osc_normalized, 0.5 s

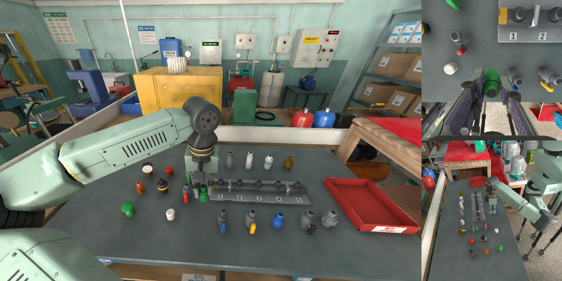R 562 29 136, 0 0 -100, -4 -100 0, 23. Base. Camera 245 2 516, 84 1 -54, 2 -100 0

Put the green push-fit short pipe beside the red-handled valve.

[-0.110, 0.142, -0.348, 0.000, 0.000, 0.000, 0.76, 0.000, 0.000, 0.000]
